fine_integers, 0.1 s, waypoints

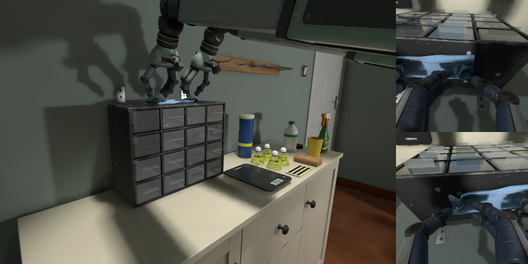R 815 -112 1140, 46 6 -88, -3 100 5, 34, tips 0 -26 145, 12 25 147, -12 25 146. L 815 34 1141, 46 -5 -88, 2 100 -5, 34, tips 0 26 145, 12 -25 147, -12 -25 147. Camera 216 402 1153, 72 -66 -20, -67 -74 1
81455,-11199,113970,-189,26581,732,3359,0,-2591,14539,1151,2484,14678,-1151,2473,14647,81530,3401,114060,121,26570,-693,3375,0,2611,14541,1152,-2496,14674,-1152,-2452,14687

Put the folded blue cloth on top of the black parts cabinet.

79371,-12009,116970,-184,26574,733,3440,0,-2589,14587,1151,2453,14679,-1152,2486,14683,79376,4003,117060,122,26566,-692,3340,0,2564,14536,1151,-2458,14677,-1151,-2461,14713
